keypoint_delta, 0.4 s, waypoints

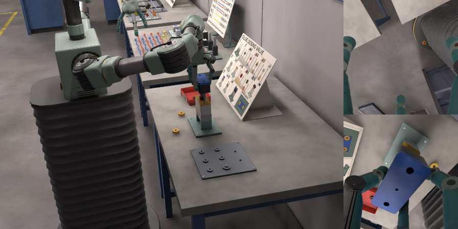R 71 654 1554, 10 99 2, -98 10 -16, 56, tips 0 -31 151, 30 24 150, -30 25 150. L -232 540 2026, 0 100 0, 25 0 -97, 142, tips 0 82 147, 71 -41 147, -71 -41 147. Base. Camera 864, -3 45 89, 100 7 0

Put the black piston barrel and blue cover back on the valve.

R500503500484502498514499503t500525492i495484498m506484498 L499500500
